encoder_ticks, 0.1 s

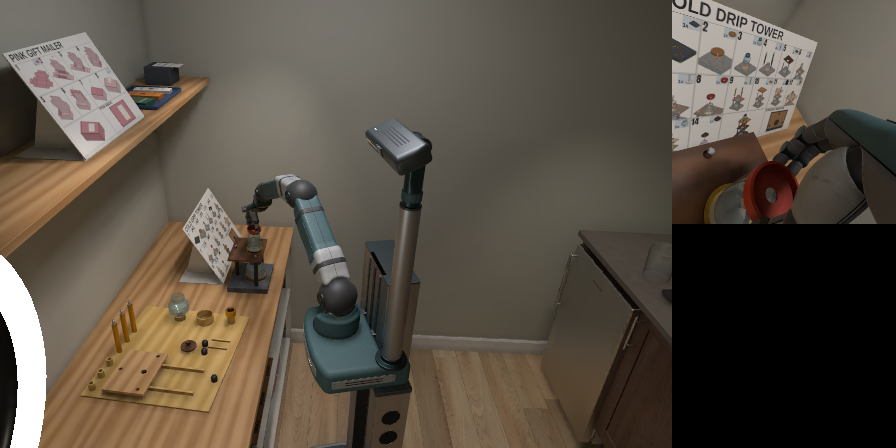R joints 75 45 72 26 0, 257 -686 265, 0 1 -100, 26 -97 -1, 51, tips 14 12 124, 24 77 125, 6 78 125. Torso joints 706. Base. Camera 357 1150 1252, -21 -86 -47, -98 22 4
2903,2565,2862,2349,2048,51,14,12,124,24,77,125,6,78,125,706,0,0,2048

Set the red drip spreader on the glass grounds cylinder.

2904,2564,2865,2344,2047,36,16,29,122,23,69,124,6,69,123,706,0,0,2048
